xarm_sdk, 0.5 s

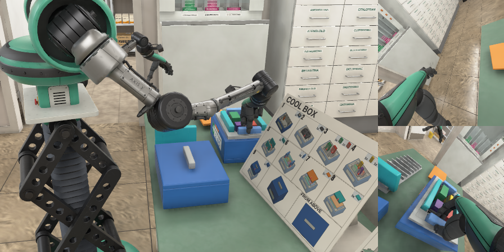R 564 -150 119, 2 1 -100, 33 94 1, 15, tips 16 31 125, 25 61 126, 7 61 126, -10 42 56, -22 42 51. L 453 433 144, -1 0 -100, -89 -46 1, 96, tips 15 32 111, 21 -125 111, 4 -126 112, -12 -127 108, -30 -123 87. Base. Camera -87 -1085 630, 38 83 -41, 91 -41 1
right.set_servo_cartesian([563.6, -150.3, 119.0, 179.2, 0.9, 160.8])
right.set_gripper_position(132)
right.move_thumb(15.5, 31.1, 124.6)
right.move_index(24.6, 60.7, 126.0)
right.move_middle(6.7, 61.4, 125.5)
right.move_ring(-9.7, 42.5, 55.8)
right.move_little(-21.8, 42.3, 50.7)
left.set_servo_cartesian([452.8, 433.3, 143.7, 179.6, 0.0, -62.5])
left.set_gripper_position(850)
left.move_thumb(15.2, 31.9, 110.7)
left.move_index(21.0, -125.3, 111.1)
left.move_middle(4.0, -126.2, 112.2)
left.move_ring(-12.2, -126.6, 108.0)
left.move_little(-30.0, -122.5, 86.5)
base.move(0.0, 0.0, 0.0)

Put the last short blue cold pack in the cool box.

right.set_servo_cartesian([562.7, -151.6, 121.8, 179.3, 0.9, 160.7])
right.set_gripper_position(239)
right.move_thumb(15.4, 24.3, 123.7)
right.move_index(24.8, 68.6, 125.1)
right.move_middle(6.8, 68.2, 124.8)
right.move_ring(-9.7, 41.5, 57.8)
right.move_little(-21.8, 41.3, 51.7)
left.set_servo_cartesian([521.9, 321.8, 117.2, 179.9, -0.2, -79.7])
left.move_thumb(15.1, 33.0, 109.7)
left.move_index(21.0, -125.0, 111.4)
left.move_middle(4.0, -126.0, 112.4)
left.move_ring(-12.1, -126.6, 108.1)
left.move_little(-29.9, -122.5, 86.6)
